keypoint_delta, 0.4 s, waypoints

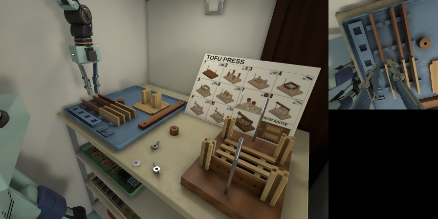R -305 255 668, 1 100 0, 63 0 78, 19. Base. Camera 382, 1 46 89, 100 -2 0

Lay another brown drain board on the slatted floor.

R452541537498501501498501501 B500500500
